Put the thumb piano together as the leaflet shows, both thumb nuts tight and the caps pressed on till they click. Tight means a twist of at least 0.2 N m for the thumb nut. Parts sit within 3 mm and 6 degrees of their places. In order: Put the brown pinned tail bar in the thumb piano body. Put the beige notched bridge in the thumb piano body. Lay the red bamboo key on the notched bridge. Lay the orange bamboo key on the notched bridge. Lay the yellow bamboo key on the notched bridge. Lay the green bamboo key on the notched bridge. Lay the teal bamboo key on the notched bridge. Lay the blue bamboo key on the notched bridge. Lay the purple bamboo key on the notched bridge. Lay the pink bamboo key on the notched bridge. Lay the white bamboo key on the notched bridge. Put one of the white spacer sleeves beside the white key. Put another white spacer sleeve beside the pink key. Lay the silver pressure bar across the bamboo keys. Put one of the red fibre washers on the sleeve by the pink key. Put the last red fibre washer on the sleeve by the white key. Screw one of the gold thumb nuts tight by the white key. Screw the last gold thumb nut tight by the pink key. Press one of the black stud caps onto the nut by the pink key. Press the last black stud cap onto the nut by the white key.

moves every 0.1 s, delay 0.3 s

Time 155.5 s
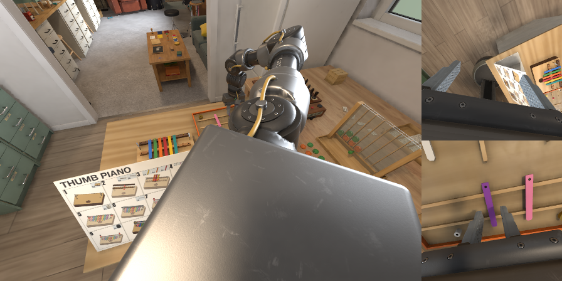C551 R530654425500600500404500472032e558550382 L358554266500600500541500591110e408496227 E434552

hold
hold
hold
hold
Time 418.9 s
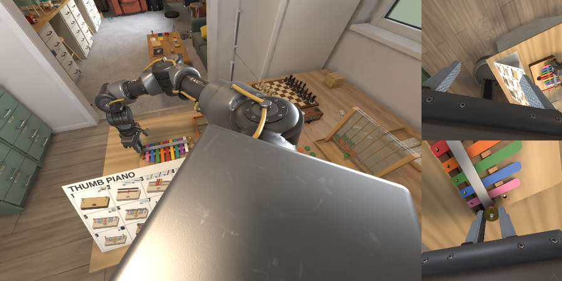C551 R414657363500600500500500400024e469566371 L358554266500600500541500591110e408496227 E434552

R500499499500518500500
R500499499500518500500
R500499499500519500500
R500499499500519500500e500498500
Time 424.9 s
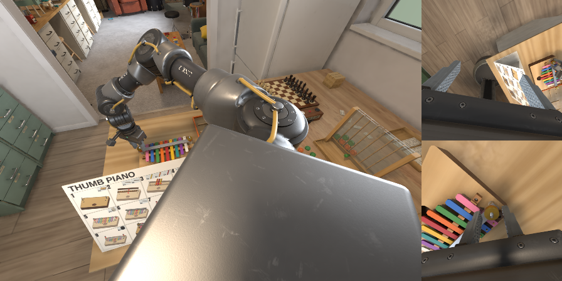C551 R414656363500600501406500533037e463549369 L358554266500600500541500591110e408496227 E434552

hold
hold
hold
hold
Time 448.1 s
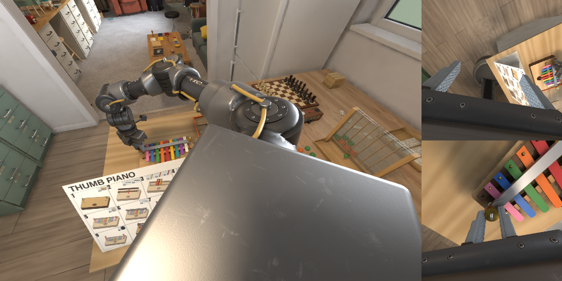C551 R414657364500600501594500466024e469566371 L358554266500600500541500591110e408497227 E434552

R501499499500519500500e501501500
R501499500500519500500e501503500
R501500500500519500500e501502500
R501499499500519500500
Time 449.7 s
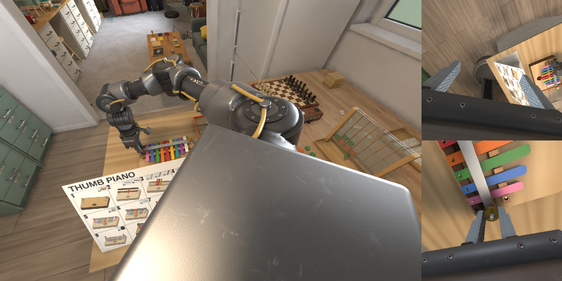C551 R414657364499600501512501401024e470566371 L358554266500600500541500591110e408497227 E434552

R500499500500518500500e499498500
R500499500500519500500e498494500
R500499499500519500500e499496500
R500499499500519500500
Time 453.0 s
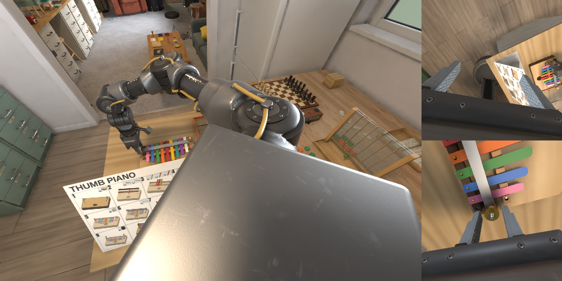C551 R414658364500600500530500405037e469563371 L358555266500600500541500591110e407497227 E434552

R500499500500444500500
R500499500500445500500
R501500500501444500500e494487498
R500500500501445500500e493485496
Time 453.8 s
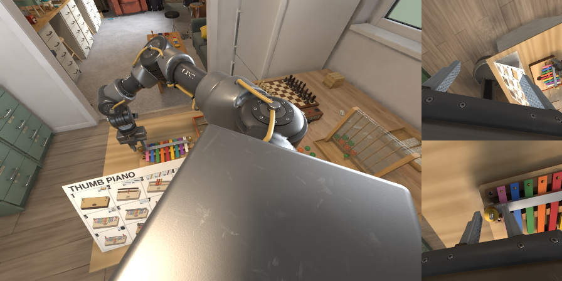C551 R414657364500600501594500534037e465553370 L358555266500600500541500591110e408497227 E434552

R501500500500445500500e501501501
R500500500500445500500e500500500
R500500499500444500500e500500500
R500500499500445500500e500500500
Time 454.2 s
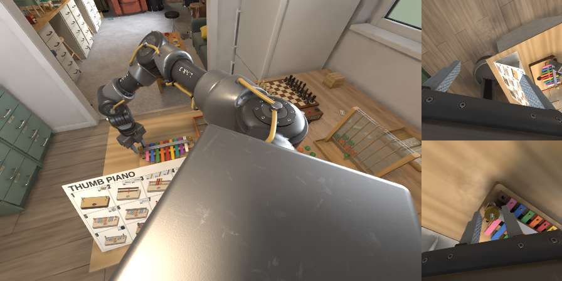C551 R414656364500600501540499592037e464551369 L358554266500600500541500591110e409496227 E434552

R500499500500445500500e500499501
R500500500500444499500e499501500
R500500500500444499500e499499498
R500499500500447500500 Le498497498
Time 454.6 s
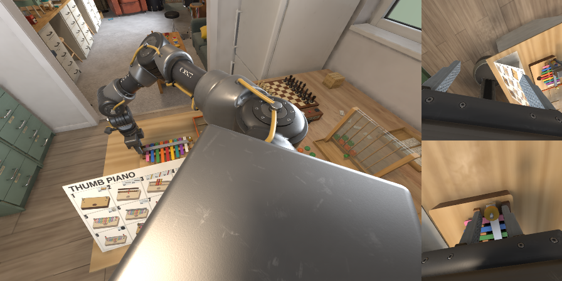C551 R414657364500600501462499592037e464551369 L358554266500600500541500591110e408497227 E434552

R501499499500460500500
R500499499500475500500
R501501499500489500500
R500500501500497500500
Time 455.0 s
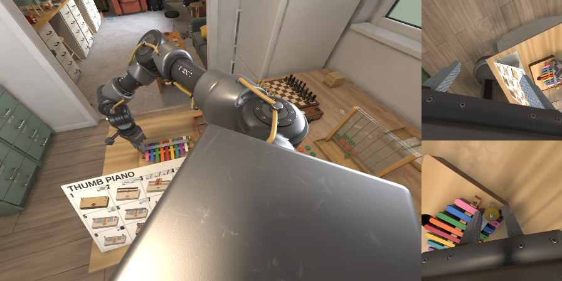C551 R414656363500600501407500537037e463549368 L358554266500600500541500591110e408496227 E434552

hold
hold
hold
R499501500500500500462
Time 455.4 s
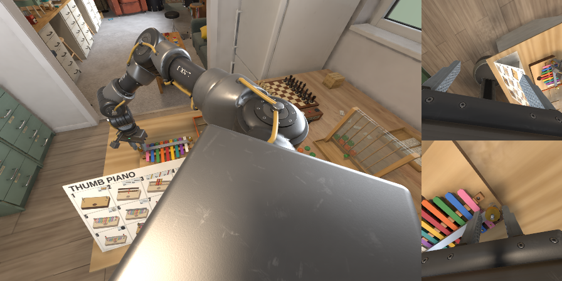C551 R414657364500600501401500515037e462549368 L358554266500600500541500591110e408497227 E434552

hold
hold
hold
hold
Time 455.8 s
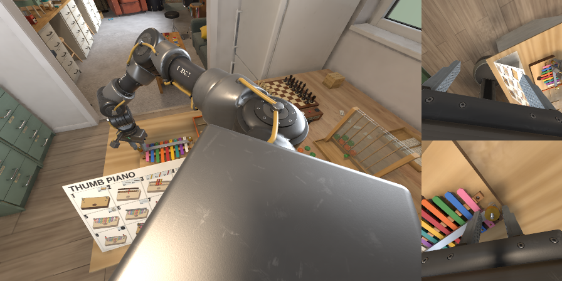C551 R414657364500600500401500515037e462549368 L358554266500600500541500591110e408497227 E434552

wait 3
R500500500500508500500
R500500500500516500500
R500500500500519500500
R500500500500519500500
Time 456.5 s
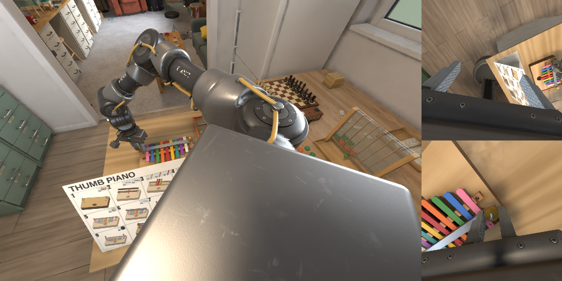C551 R414657364500600500401500515024e462549368 L358554266500600500541500591110e408497227 E434552

R500500500500519500500
R500500500500519500500
R500501500500519500500
R500501500500519500500
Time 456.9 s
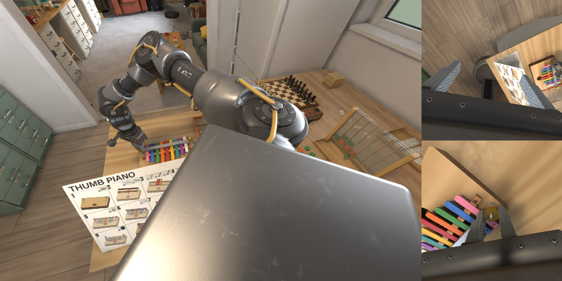C551 R414657364500600500408500539024e463550369 L358554266500600500541500591110e408497227 E434552

R500501500500519500500
R499501500500519500500
R499501500500519501500
R499501500500520501500
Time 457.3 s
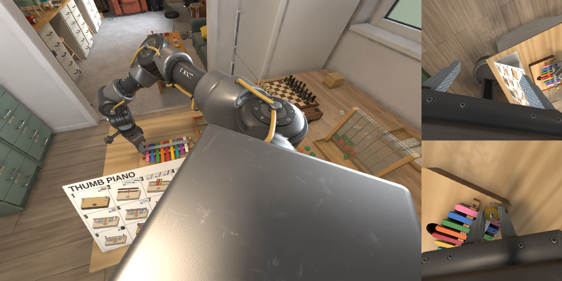C551 R414657364500600500422500563024e464552369 L358554266500600500541500591110e408496227 E434552

R499500500500519500500
R499500500500519500500
R499500500501519500500
R499500500501519500500
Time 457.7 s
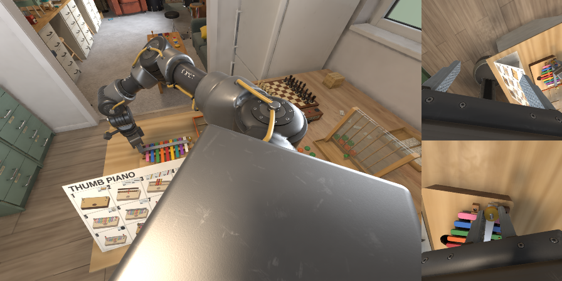C551 R414657364500600500443500582024e465554370 L358554266500600500541500591110e408497227 E434552

R499501500500519501500
R499501500500519501500
R499501500500519501500
R499501500500519500500
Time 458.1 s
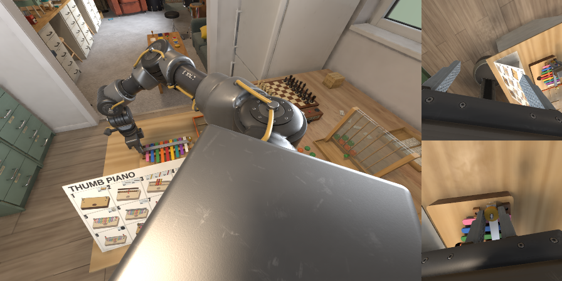C551 R414657364501600501467500595024e465556370 L358554266500600500541500591110e408496227 E434552

R499501501500519500500
R499501501500519500500
R499501501500519501500
R499502501500518501500
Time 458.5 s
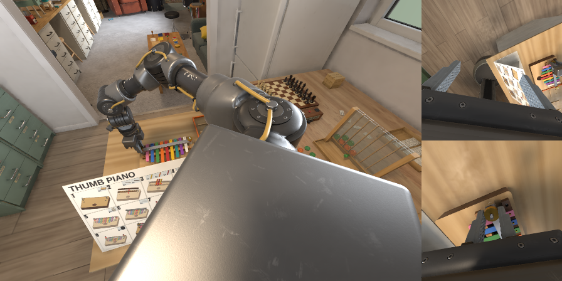C551 R414658364500600500495500600024e466558370 L358554266500600500541500591110e408497227 E434552

R499502501500511500500
R499502501500504500500
hold
hold
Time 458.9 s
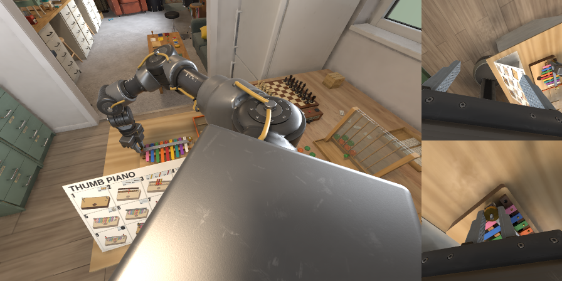C551 R414658364500600500522500598024e467559371 L358554266500600500541500591110e408497227 E434552

R499502501501507500500
R499502501501515500500
R499501501500519500500
R499501501500518500500
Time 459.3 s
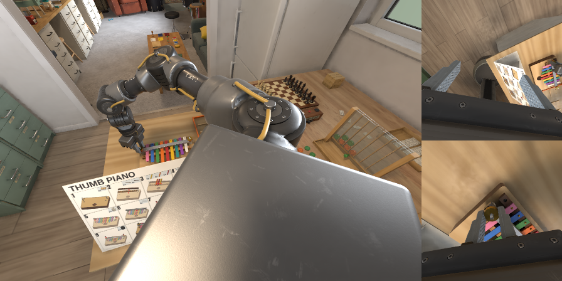C551 R414658364500600500526500597024e467560371 L358554266500600500541500591110e408497227 E434552

R499501501500511501500
hold
hold
R499501501500508500500
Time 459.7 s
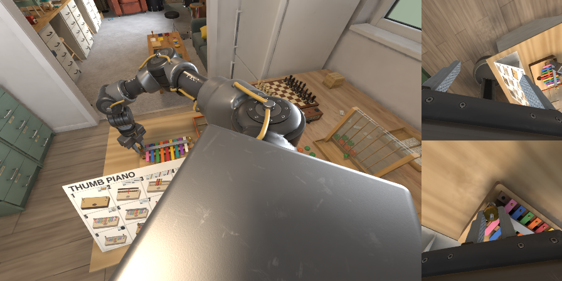C551 R414658364500600500548500588024e467561371 L358554266500600500541500591110e408497227 E434552

R499501501500516500500
R499501501500519500500
R499501501501517500500
R499501501501511500500
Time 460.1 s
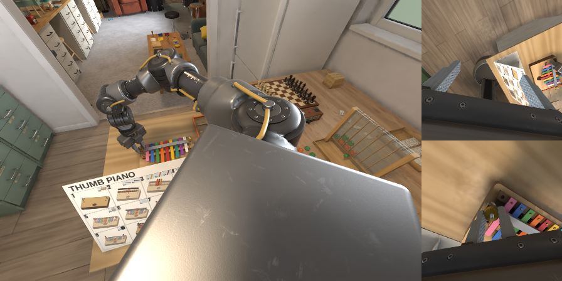C551 R414658364500600500552500585024e468562371 L358554266500600500541500591110e408497227 E434552

hold
R499501501500501500500
hold
hold
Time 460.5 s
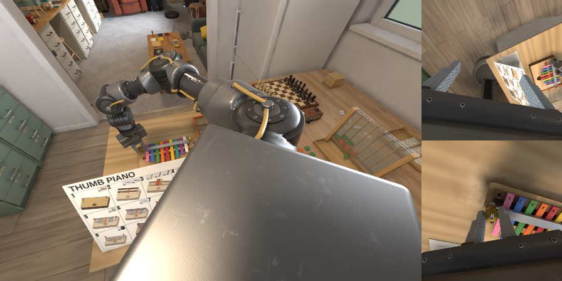C551 R414658364500600500572499569024e468563371 L358554266500600500541500591110e408497227 E434552

R499501501500507500500
R499501501500515500500
R499501501500519501500
R499501501500518501500
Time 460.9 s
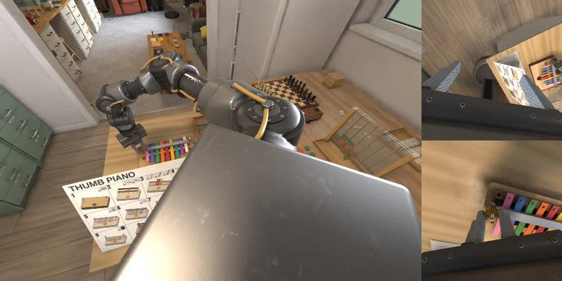C551 R414658364500600500573499568024e468563371 L358554266500600500541500591110e408497227 E434552

R499501501500512500500
hold
hold
R499501501501507500500
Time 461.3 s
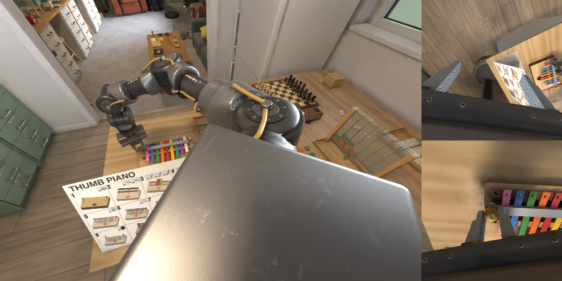C551 R414658364500600500587500549024e469564371 L358554266500600500541500591110e408497227 E434552

R499501501501515500500
R499501501500519500500
R499501501500518501500
R500501501500511501500
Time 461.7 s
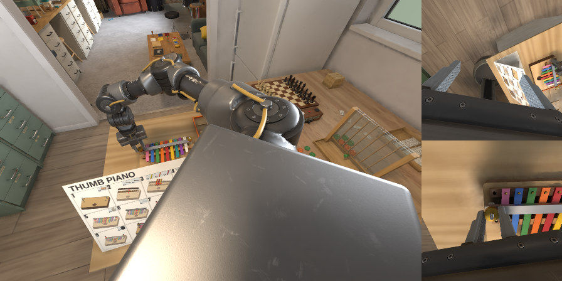C551 R414658364500600500591500542024e468565371 L358554266500600500541500591110e408497227 E434552

hold
R500501501501501500500
hold
hold
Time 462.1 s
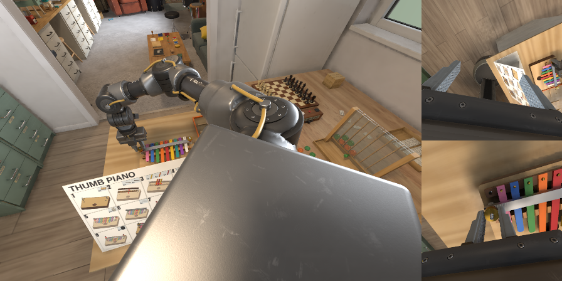C551 R414658364500600500598500521024e469566371 L358554266500600500541500591110e408497227 E434552

R499501501500507500500
R500501501500515500500e500499500
R500501501500519500500
R500501501500518500500
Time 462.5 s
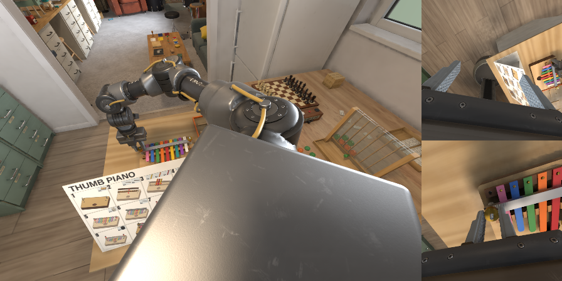C551 R414658364500600500598500518024e469566371 L358554266500600500541500591110e408497227 E434552

R500501501500512500500
hold
hold
R500501501500508500500
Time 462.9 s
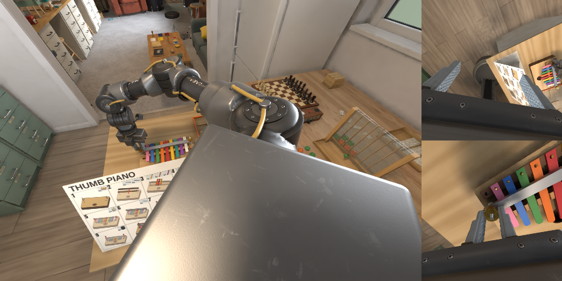C551 R414658364500600500600500494024e469567371 L358554266500600500541500591110e408497227 E434552

R500501501500516500500e500499500
R500501501500519500500e500496501
R500501501501518500500e500498500
R500501501501512500500e501500500
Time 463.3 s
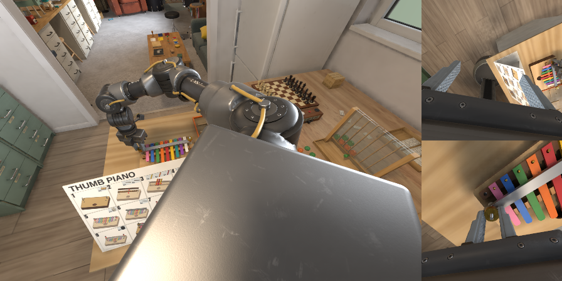C551 R414658364500600500599500488024e469567371 L358554266500600500541500591110e408497227 E434552

hold
R500501501500502500500
hold
hold
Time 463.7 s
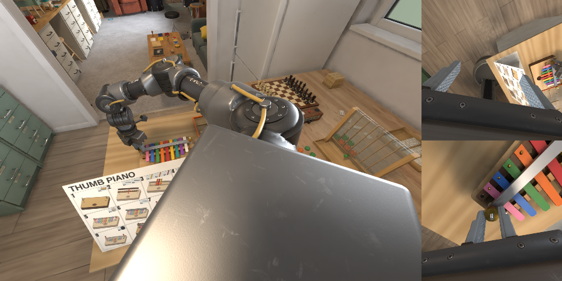C551 R414657364500600500594500466024e469566371 L358554266500600500541500591110e408496227 E434552

R500501501500504500500
R500501501500507500500
R500501501500508500500
R500501500500508500500
hold
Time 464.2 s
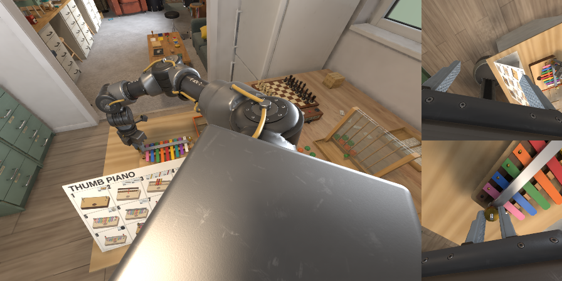C551 R414657364500600500593500463024e469566371 L358554266500600500541500591110e408496227 E434552

hold
hold
R500501500500502500515
R500501500500501500513
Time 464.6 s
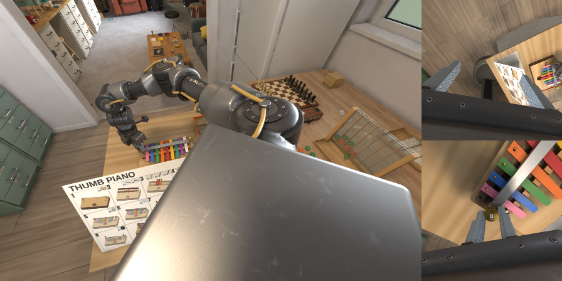C551 R414657364500600500590500456024e469566371 L358554266500600500541500591110e408496227 E434552

hold
R500500500
hold
hold
hold
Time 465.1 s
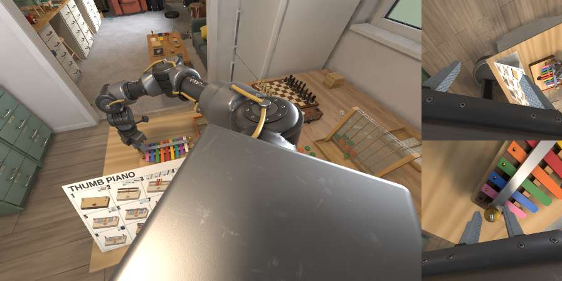C551 R414658364501600500590500456037e469567371 L358554266500600500541500591110e408496227 E434552

hold
R500489500500502501500e501490503
R501478500500504501500e502479506
R507468500500507501500e508471511
R517468500500509500503e515469514
R530479501500510500500e524473517
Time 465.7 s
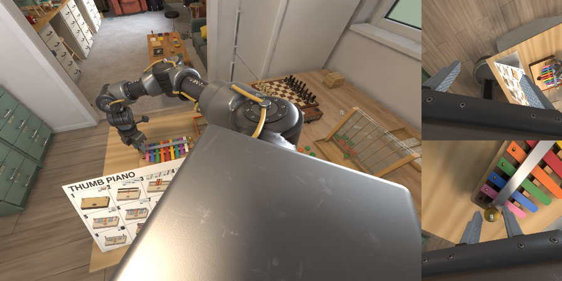C551 R414657364500600500589500455037e470566371 L358554266500600500541500591110e408496227 E434552

R541493501499510499495e532485518
R547501501499511499500e539497519
R548501501499511500493e541501518 Le500500499
R547501501500511500500e542501515
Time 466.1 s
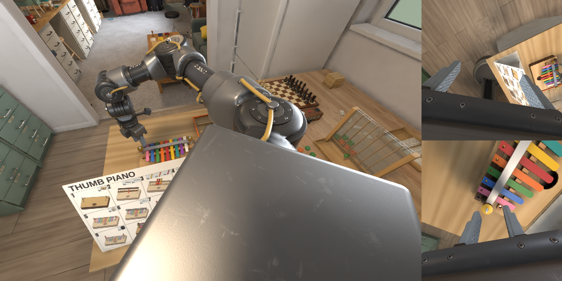C551 R421645364499600501583501444040e476553377 L358554266500600500541500591110e408496227 E434552

R548501501500511500500
R547502500500510499500
R548502500499510499500
R547501502499511500500
